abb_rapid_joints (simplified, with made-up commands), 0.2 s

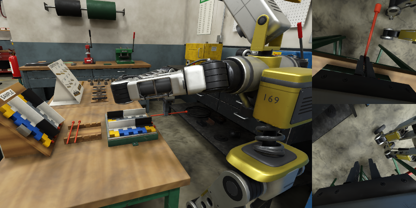R joints 85 64 -72 138 -81 101 9, 291 -214 153, 0 0 -100, -91 41 0, 28. L joints 68 54 -72 122 79 -96 -33, 367 201 63, 0 -1 -100, -99 13 0, 4. Torso joints 408. Base. Camera -355 612 412, 85 -41 -34, -43 -90 2
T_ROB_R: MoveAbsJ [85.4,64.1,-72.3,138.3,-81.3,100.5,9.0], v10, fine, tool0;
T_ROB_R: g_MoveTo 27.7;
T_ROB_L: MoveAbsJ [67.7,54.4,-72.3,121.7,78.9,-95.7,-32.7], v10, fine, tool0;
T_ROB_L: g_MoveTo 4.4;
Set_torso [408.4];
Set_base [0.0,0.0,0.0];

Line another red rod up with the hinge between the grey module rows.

T_ROB_L: MoveAbsJ [66.4,54.3,-73.1,121.3,77.3,-94.6,-33.1], v60, fine, tool0;
T_ROB_L: g_MoveTo 0.0;
Set_base [0.2,0.1,0.0];
